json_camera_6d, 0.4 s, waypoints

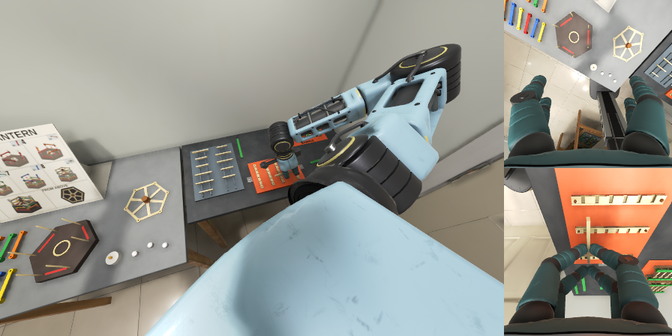R 147 12 668, 29 45 84, -27 -80 53, 0, tips 19 -7 132, 19 9 132, -19 6 131, -19 -7 131. L -521 73 251, 0 55 83, 69 -61 40, 112, tips 19 66 131, 19 -66 131, -19 -66 131, -19 66 131. Base. Head -47 57. Camera 1430, 0 -55 -84
{"right": {"position": [0.147, 0.012, 0.668], "rotation": [-0.917, 0.384, 0.113, -0.272, -0.805, 0.528], "gripper": 0.000, "thumb": [0.019, -0.007, 0.132], "index": [0.019, 0.009, 0.132], "middle": [-0.019, 0.006, 0.131], "ring": [-0.019, -0.007, 0.131]}, "left": {"position": [-0.521, 0.073, 0.251], "rotation": [-0.728, -0.572, 0.379, 0.686, -0.608, 0.400], "gripper": 0.112, "thumb": [0.019, 0.066, 0.131], "index": [0.019, -0.066, 0.131], "middle": [-0.019, -0.066, 0.131], "ring": [-0.019, 0.066, 0.131]}, "base": [0.000, 0.000, 0.000], "head": [-0.814, 0.987]}

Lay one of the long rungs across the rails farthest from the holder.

{"right": {"position": [0.179, 0.018, 0.687], "rotation": [-0.911, 0.396, 0.113, -0.284, -0.801, 0.527], "gripper": 0.000, "thumb": [0.019, 0.000, 0.129], "index": [0.019, -0.001, 0.128], "middle": [-0.019, -0.001, 0.128], "ring": [-0.019, -0.001, 0.128]}, "left": {"position": [-0.521, 0.073, 0.251], "rotation": [-0.728, -0.573, 0.377, 0.686, -0.608, 0.400], "gripper": 0.112, "thumb": [0.019, 0.066, 0.131], "index": [0.019, -0.066, 0.131], "middle": [-0.019, -0.066, 0.131], "ring": [-0.019, 0.066, 0.131]}, "base": [0.000, 0.000, 0.001], "head": [-0.813, 0.987]}
